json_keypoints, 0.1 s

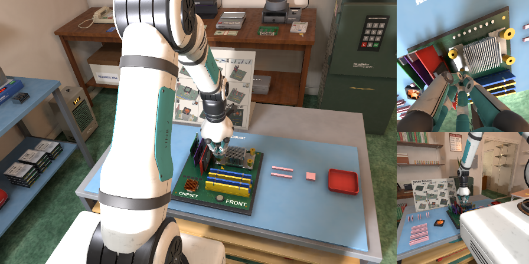R 555 11 89, 0 0 -100, -96 -27 0, 0, tips 0 -8 147, 7 -3 150, 5 6 151, -4 4 150, -8 -5 151. Base. Camera -115 -197 792, 70 28 -65, 29 -95 -10
{"arm": {"points": [554.6, 11.4, 209.1, 564.7, 13.7, 89.2, 545.4, 8.4, 89.1], "thumb": [0.0, -7.9, 147.1], "index": [6.8, -2.7, 150.4], "middle": [5.1, 6.4, 150.9], "ring": [-3.6, 3.5, 149.7], "little": [-8.0, -4.5, 151.3]}, "base": [0.0, 0.0, 0.000]}

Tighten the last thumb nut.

{"arm": {"points": [554.5, 12.1, 212.8, 585.3, 20.0, 92.8, 523.5, 3.2, 92.9], "thumb": [0.0, 17.3, 128.6], "index": [-34.5, 11.3, 117.4], "middle": [-21.5, -29.6, 118.0], "ring": [21.3, -28.7, 117.6], "little": [34.1, 11.8, 117.6]}, "base": [-0.1, 0.0, 0.000]}
